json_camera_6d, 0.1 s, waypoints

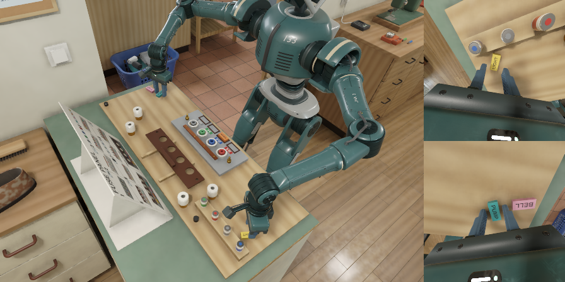R -239 -227 1367, -5 69 73, -84 -43 34, 35. L 116 260 875, -5 69 72, -8 -73 68, 34. Base. Camera 873, 5 -69 -73
{"right": {"position": [-0.239, -0.227, 1.367], "rotation": [-0.543, 0.590, -0.598, -0.838, -0.426, 0.341], "gripper": 0.035}, "left": {"position": [0.116, 0.260, 0.875], "rotation": [-0.995, 0.024, -0.092, -0.081, -0.726, 0.683], "gripper": 0.034}, "base": [0.000, 0.000, 0.000]}

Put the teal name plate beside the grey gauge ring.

{"right": {"position": [-0.239, -0.228, 1.367], "rotation": [-0.543, 0.590, -0.598, -0.838, -0.426, 0.341], "gripper": 0.007}, "left": {"position": [0.116, 0.260, 0.875], "rotation": [-0.995, 0.024, -0.092, -0.081, -0.726, 0.683], "gripper": 0.034}, "base": [0.000, 0.000, 0.000]}
